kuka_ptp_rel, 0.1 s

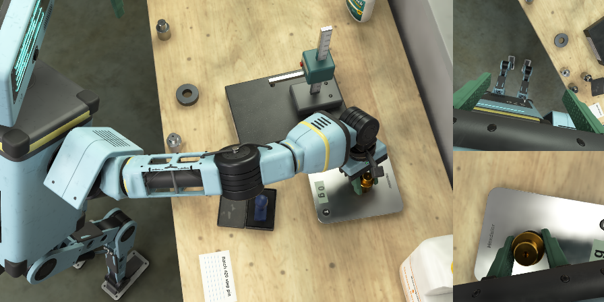R joints -30 121 25 51 -77 75 -85, 477 -742 45, -13 -36 -92, -93 36 -1, 40. L joints 160 -2 -75 66 -53 115 -97, 362 -56 398, 0 0 -100, 0 -100 0, 110. Torso joints 398. Camera -136 -826 1429, 32 28 -91, 59 -81 -4

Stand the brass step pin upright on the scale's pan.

R: PTP_REL {A1 -0.36, A2 0.09, A3 0.06, A4 -0.06, A5 0.13, A6 -0.22, A7 0.10}
R: GRIP(0.7)
